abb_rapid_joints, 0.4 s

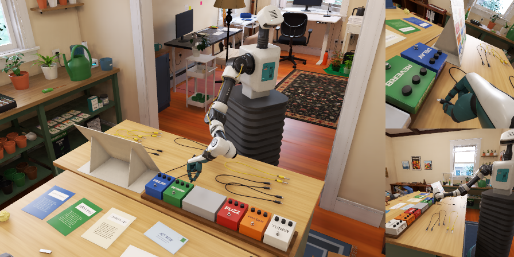R joints 19 36 67 -5 -104 134, 363 -630 56, 17 -25 -95, -83 -55 0, 0, tips 15 37 124, 16 57 126, 7 45 62, -10 43 55, -22 42 50. Torso joints 430. Base. Camera 1550 -1187 1051, -79 37 -48, 43 90 0
MoveAbsJ [19.4,35.9,67.2,-4.8,-103.8,134.2], vmax, fine, tool0;
g_MoveTo 0.0;
Set_thumb [15.3,36.9,123.8];
Set_index [16.0,56.6,125.9];
Set_middle [6.7,45.3,62.2];
Set_ring [-10.2,43.2,55.5];
Set_little [-22.1,41.7,50.5];
Set_torso [430.0];
Set_base [0.0,0.0,0.0];

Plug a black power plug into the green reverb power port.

MoveAbsJ [23.7,35.0,60.5,-6.3,-102.6,135.5], vmax, fine, tool0;
Set_thumb [16.3,46.4,120.8];
Set_index [17.4,45.1,121.8];
Set_ring [-10.3,43.4,55.3];
Set_little [-21.6,41.7,50.9];
Set_base [-0.1,-0.1,0.0];
